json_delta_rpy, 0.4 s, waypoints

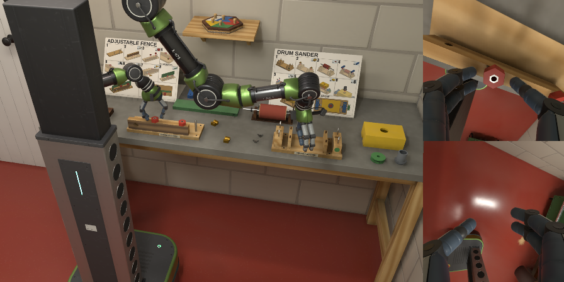R 98 -784 200, -31 -18 -93, -88 -32 35, 50, tips 0 -34 145, 12 33 147, -12 33 147. L 322 -117 97, 0 0 -100, 30 -95 0, 48, tips 0 33 146, 12 -32 146, -12 -32 147. Base. Camera -1150 -707 1102, 79 17 -59, 21 -98 -1

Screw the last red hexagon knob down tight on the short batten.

{"right": {"position": {"x": 0.4, "y": -0.2, "z": -0.3}, "thumb": {"thumb_x": 0.0, "thumb_y": -0.2, "thumb_z": 0.0}, "index": {"index_x": 0.0, "index_y": 0.1, "index_z": -0.1}, "middle": {"middle_x": 0.0, "middle_y": 0.0, "middle_z": -0.1}}, "left": {"position": {"x": 2.5, "y": -1.0, "z": -10.0}, "rotation": {"roll": 0.0, "pitch": -0.1, "yaw": -0.2}, "thumb": {"thumb_x": 0.0, "thumb_y": -0.1, "thumb_z": 0.0}, "index": {"index_x": 0.0, "index_y": 0.1, "index_z": 0.0}, "middle": {"middle_x": 0.0, "middle_y": -0.1, "middle_z": 0.0}}, "base": {"forward": -0.3, "left": -0.3, "turn_left": 0.0}}
